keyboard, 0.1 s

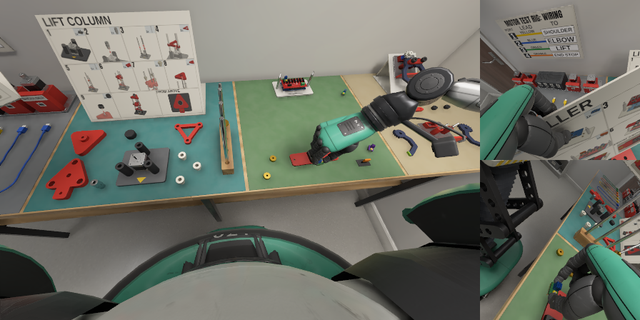R 219 371 207, 0 100 1, -98 0 -18, 6, tips 15 31 124, 16 60 125, 6 44 70, -10 40 62, -21 40 56. L -653 -10 171, 26 96 10, 67 -11 -73, 0, tips 15 -36 124, 20 -48 125, 5 -48 124, -13 -48 122, -28 -49 109. Base. Head -6 56. Camera 1313, 1 87 49, 100 -1 0

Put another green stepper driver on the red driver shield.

R> a1 r13 w18 e5 x6 middle 0 0 -2 ring 0 0 -2
